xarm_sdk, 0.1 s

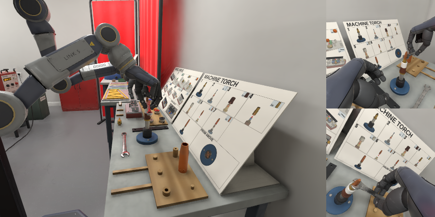R 506 -98 170, 4 -1 -100, 99 -13 4, 7, tips 15 36 124, 23 58 125, 7 59 126, -10 43 56, -22 42 51. L 479 111 151, -12 -66 -74, -90 39 -20, 25, tips 15 -27 124, 23 -67 126, 6 -67 126, -10 -40 66, -21 -40 59. Base. Camera 432 -605 328, 23 92 -32, 97 -23 4
right.set_servo_cartesian([506.2, -98.2, 169.6, 177.5, 0.0, 82.4])
right.set_gripper_position(65)
right.move_thumb(15.1, 36.1, 123.9)
right.move_index(23.3, 58.1, 125.5)
right.move_middle(6.9, 58.6, 125.8)
right.move_ring(-10.0, 42.9, 56.2)
right.move_little(-21.8, 41.6, 51.1)
left.set_servo_cartesian([479.4, 110.6, 151.1, -165.2, -39.6, -123.2])
left.set_gripper_position(223)
left.move_thumb(14.6, -26.8, 124.5)
left.move_index(23.4, -66.7, 125.6)
left.move_middle(5.8, -67.4, 125.7)
left.move_ring(-10.2, -40.4, 65.8)
left.move_little(-21.4, -39.5, 59.3)
base.move(0.0, 0.0, 0.0)

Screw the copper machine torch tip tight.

right.set_servo_cartesian([503.3, -97.5, 169.0, 177.5, 0.0, 80.9])
right.set_gripper_position(0)
right.move_thumb(18.1, 44.9, 120.9)
right.move_index(22.8, 52.9, 123.4)
right.move_middle(5.9, 50.5, 121.7)
right.move_ring(-10.2, 42.8, 56.0)
right.move_little(-21.1, 40.8, 51.7)
left.set_servo_cartesian([478.9, 110.7, 151.4, -165.2, -39.6, -123.2])
left.move_thumb(14.3, -26.2, 124.5)
left.move_ring(-10.3, -40.4, 65.8)
left.move_little(-21.1, -39.6, 59.3)
